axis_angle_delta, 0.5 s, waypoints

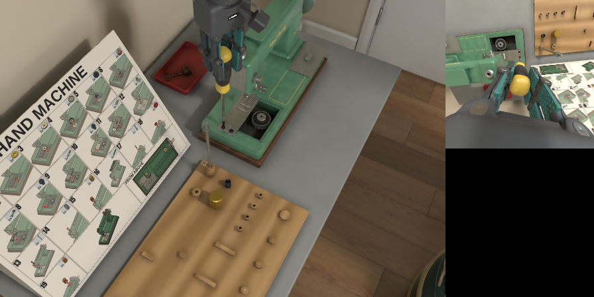R 911 27 244, 0 0 -100, 59 81 1, 27. Base. Camera 727 605 840, 17 -54 -82, -96 -29 -1

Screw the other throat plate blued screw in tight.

position: 0.0 0.1 -0.4; rotation: 0.00 0.02 -1.00 7.0; gripper: 0.0
base: 0.0 0.0 0.0
